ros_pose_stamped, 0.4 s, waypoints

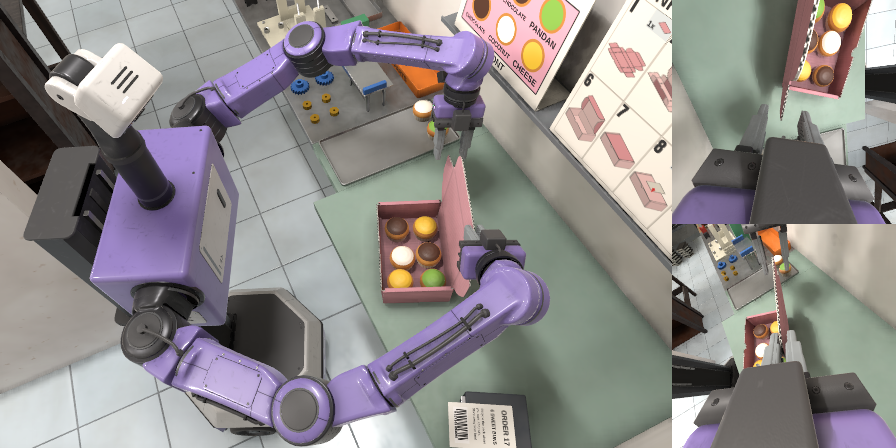R 622 -75 247, -3 82 -57, 100 -1 -7, 11. L 617 160 197, -7 -28 -96, -100 0 7, 44. Base. Camera 424 -507 1018, -6 52 -85, 100 -2 -8
right_pose: {position: {x: 0.6217, y: -0.0748, z: 0.2474}, orientation: {x: -0.640, y: -0.614, z: -0.305, w: 0.347}}
right_gripper: {position: 0.0108}
left_pose: {position: {x: 0.6171, y: 0.1596, z: 0.1975}, orientation: {x: 0.702, y: -0.697, z: 0.074, w: 0.126}}
left_gripper: {position: 0.0438}
base: {forward: 0.0000, left: 0.0000, turn_left: 0.000}

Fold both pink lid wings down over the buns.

right_pose: {position: {x: 0.6205, y: -0.0713, z: 0.2459}, orientation: {x: -0.640, y: -0.613, z: -0.311, w: 0.343}}
right_gripper: {position: 0.0004}
left_pose: {position: {x: 0.6166, y: 0.1524, z: 0.1770}, orientation: {x: 0.700, y: -0.699, z: 0.074, w: 0.124}}
left_gripper: {position: 0.0278}
base: {forward: 0.0001, left: -0.0001, turn_left: 0.000}
